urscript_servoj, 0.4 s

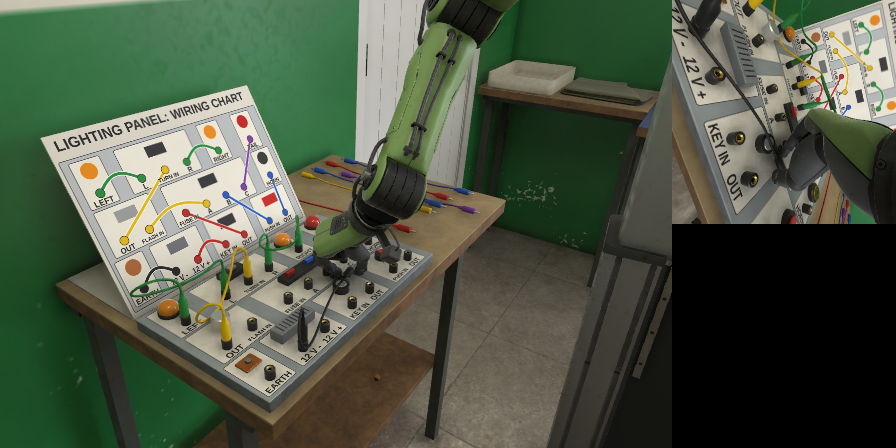R joints -45 39 93 -70 85, 45 -493 857, -50 -2 -87, 28 -95 -14, 11, tips 15 29 124, 15 65 125, 7 44 74, -10 41 66. Torso joints 922. Camera 693 -148 1332, -77 -44 -47, -50 87 1
servoj([-0.7780, 0.6854, 1.6176, -1.2257, 1.4793])
rq_move(227)
set_thumb([0.015, 0.029, 0.124])
set_index([0.015, 0.065, 0.125])
set_middle([0.007, 0.044, 0.074])
set_ring([-0.010, 0.041, 0.066])
set_torso([0.922])

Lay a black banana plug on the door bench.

servoj([-0.7741, 0.6854, 1.6097, -1.2198, 1.4778])
rq_move(245)
set_thumb([0.015, 0.033, 0.124])
set_index([0.015, 0.060, 0.125])
set_ring([-0.010, 0.041, 0.065])
